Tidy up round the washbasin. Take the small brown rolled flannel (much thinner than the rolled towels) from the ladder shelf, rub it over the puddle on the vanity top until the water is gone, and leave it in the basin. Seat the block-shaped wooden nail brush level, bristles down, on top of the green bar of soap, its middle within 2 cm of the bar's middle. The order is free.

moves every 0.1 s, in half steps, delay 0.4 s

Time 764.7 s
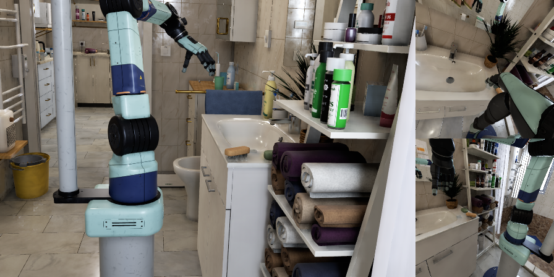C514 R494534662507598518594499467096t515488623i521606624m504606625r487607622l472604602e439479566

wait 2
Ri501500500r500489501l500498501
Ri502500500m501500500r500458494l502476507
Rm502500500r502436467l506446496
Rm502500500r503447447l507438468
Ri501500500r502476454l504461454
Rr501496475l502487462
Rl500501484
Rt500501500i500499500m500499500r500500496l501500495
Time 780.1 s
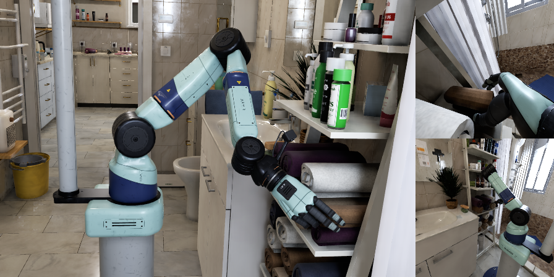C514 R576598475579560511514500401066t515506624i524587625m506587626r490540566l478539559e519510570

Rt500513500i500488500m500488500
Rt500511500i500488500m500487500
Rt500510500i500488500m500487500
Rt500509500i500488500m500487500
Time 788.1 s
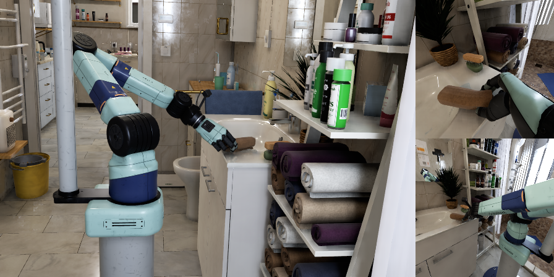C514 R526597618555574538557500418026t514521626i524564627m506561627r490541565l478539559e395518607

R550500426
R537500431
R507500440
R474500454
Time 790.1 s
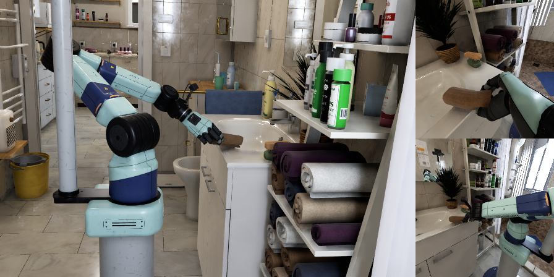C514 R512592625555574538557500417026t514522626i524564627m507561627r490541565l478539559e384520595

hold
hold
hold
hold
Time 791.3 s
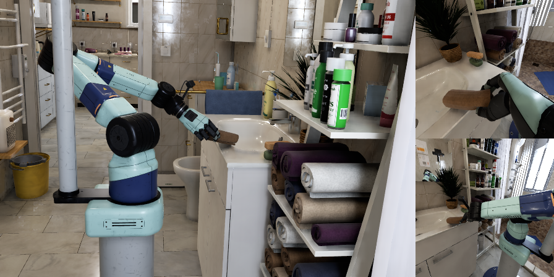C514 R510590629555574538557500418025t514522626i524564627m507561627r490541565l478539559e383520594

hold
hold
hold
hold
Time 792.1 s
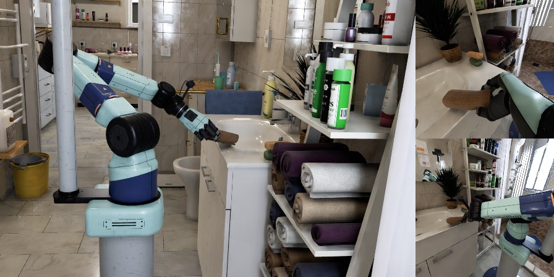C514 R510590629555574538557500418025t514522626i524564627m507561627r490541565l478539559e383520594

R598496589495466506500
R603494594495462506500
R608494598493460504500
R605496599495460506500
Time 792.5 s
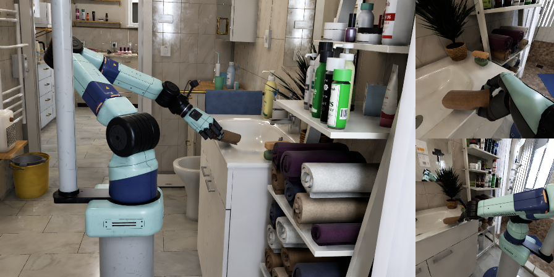C514 R515590633552576540562500422025t514522626i524564627m507561627r490541565l478539559e388517598

R602508596495462506500
R596524590496466504500
R576556574497474503500
R553584555499484501500
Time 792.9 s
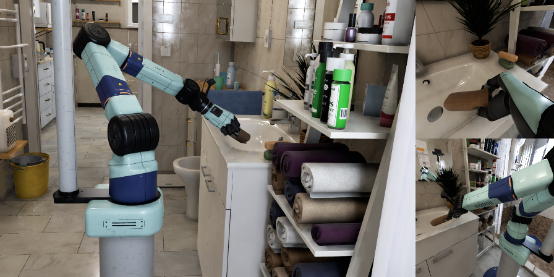C514 R532590650540579547577499436025t514522626i524564627m507560627r490541565l478539559e409509609

R529604536499492501500
R519610523
R510600512
R504584507
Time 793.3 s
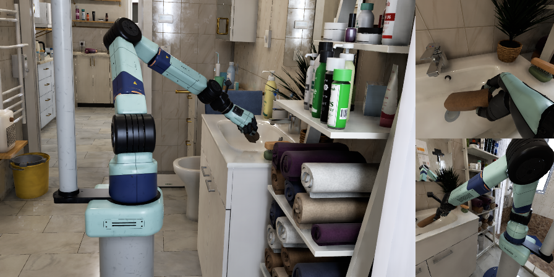C514 R548593666527581551588500453025t514522626i524564627m507560627r490541565l478539559e432505616

R500564503
R500550500
R500532500
hold
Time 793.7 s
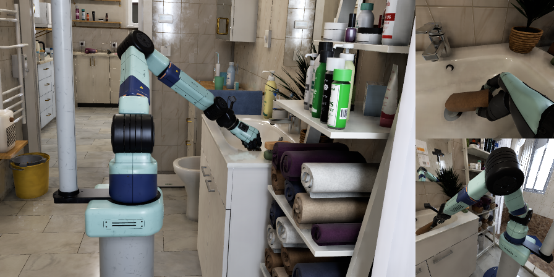C514 R552611671525582551590500456025t514522626i524564627m507560627r490541565l478539559e440516627

R500512500
hold
hold
Rt501508499i499496499m500497499
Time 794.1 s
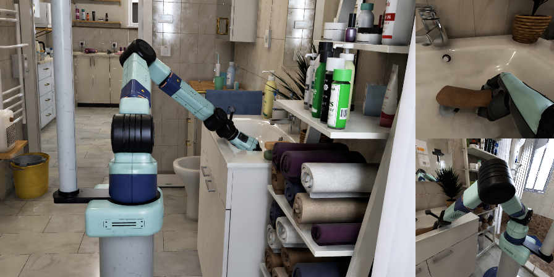C514 R552620671524582551590500456025t514522626i524564627m507560627r490541565l478539559e441522631

Rt501496500i500509501m500511501
Rt501481500i500526500m500526500r500500501l501500501
Rt501475498i499531498m499530498
Rt501477498i499527497m499527497
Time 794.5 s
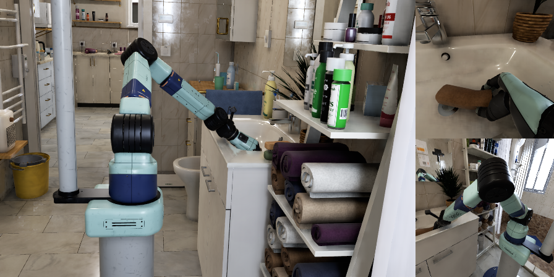C514 R552621671523583551590501456025t514522626i524564627m507560627r490541565l478539559e442521631

Rt500488498i499513498
hold
Ri500499500
Rt500501500
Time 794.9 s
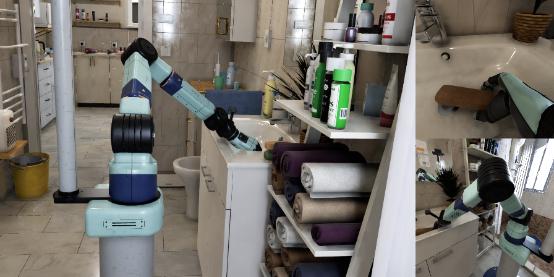C514 R552621671523583551590502456063t515507626i524586627m507583628r490541566l479539559e442521631

hold
hold
R501488499
R500464497
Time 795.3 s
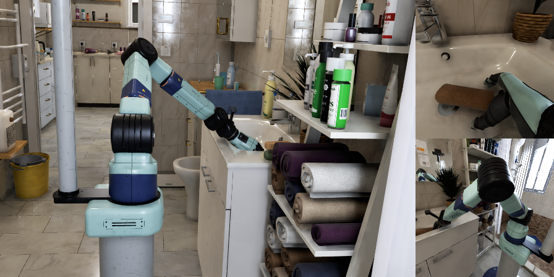C514 R552621671523583551590502456089t515495624i524599625m506599626r490541566l479539559e442521631

R497434492
R493414488
R488400481e480428443
R481396474e474424432
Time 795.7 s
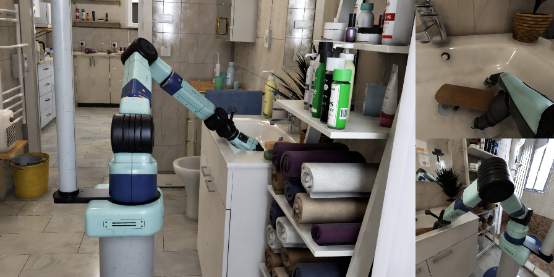C514 R552621671523583551590502456088t515495624i524598625m506599625r490541566l479539559e442521631

R466396460e462422421
R455396449
R446398441
R441400437
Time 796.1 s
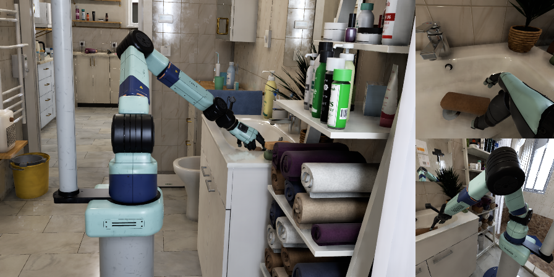C514 R551607669525582552590500456088t515495624i524598625m506599625r490541566l479539559e438513624

R443410438
R449420444
R460440457
R472456468
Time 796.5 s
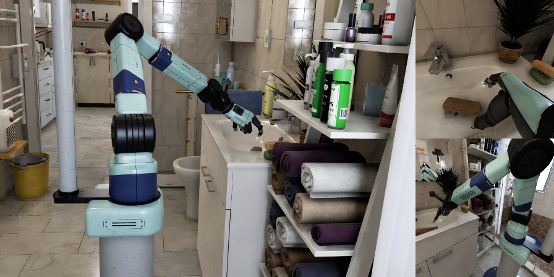C514 R544589661525582552590500456088t515495624i524598625m506599625r490541566l479539559e431500609

R485476483
hold
hold
hold
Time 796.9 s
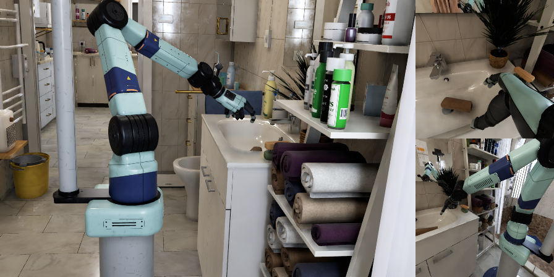C514 R535574651525582552590500456088t515495624i524598625m506599625r490541566l479539559e422491592

hold
hold
hold
hold
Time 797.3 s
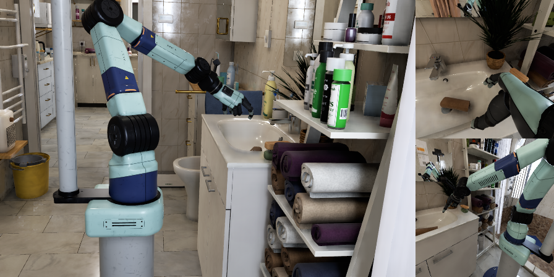C514 R533572649525582552590500456088t515495624i524598625m506599625r490541566l479539559e420490588

hold
hold
hold
hold
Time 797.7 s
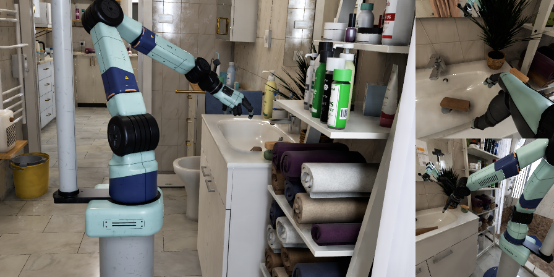C514 R533572649525582552590500456088t515495624i524598625m506599625r490541566l479539559e420490588

hold
hold
hold
hold
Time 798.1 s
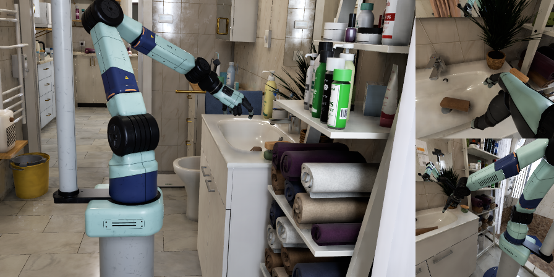C514 R533571649525582552590500456088t515495624i524598625m506599625r490541566l479539559e420490588

hold
hold
hold
hold
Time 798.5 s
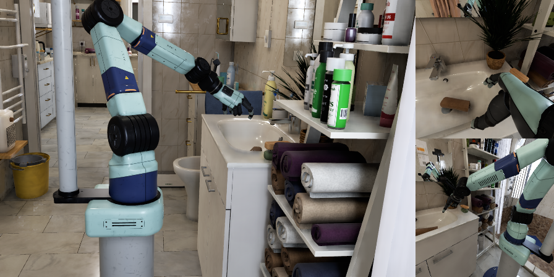C514 R533572649525582552590500456088t515495624i524598625m506599625r490541566l479539559e420490588

done
